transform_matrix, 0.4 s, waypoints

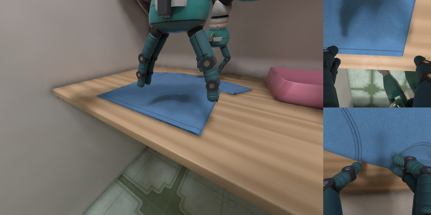R 687 -248 854, 17 -12 -98, 58 81 0, 53, tips 0 -36 146, 12 34 147, -12 34 147. L 396 -38 877, 0 0 -100, -58 -81 0, 126, tips 0 75 145, 12 -74 147, -12 -74 147. Base. Head -3 30. Camera 188 -5 948, 86 -4 -50, -5 -100 0
right matrix: -0.795 0.582 0.172 0.687 0.570 0.813 -0.119 -0.248 -0.209 0.004 -0.978 0.854; gripper: 0.053; thumb: 0.000 -0.036 0.146; index: 0.012 0.034 0.147; middle: -0.012 0.034 0.147
left matrix: 0.812 -0.584 -0.003 0.396 -0.584 -0.812 0.002 -0.038 -0.004 0.000 -1.000 0.877; gripper: 0.126; thumb: 0.000 0.075 0.145; index: 0.012 -0.074 0.147; middle: -0.012 -0.074 0.147
base: 0.000 0.000 0.000
head: -0.051 0.525

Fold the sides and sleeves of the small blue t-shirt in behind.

right matrix: -0.795 0.582 0.172 0.687 0.570 0.813 -0.119 -0.248 -0.209 0.004 -0.978 0.853; gripper: 0.054; index: 0.012 0.035 0.147; middle: -0.012 0.035 0.147
left matrix: 0.812 -0.583 -0.002 0.397 -0.583 -0.812 0.000 -0.038 -0.001 0.001 -1.000 0.874; thumb: 0.000 0.069 0.145; index: 0.012 -0.068 0.147; middle: -0.012 -0.068 0.147
head: -0.042 0.516
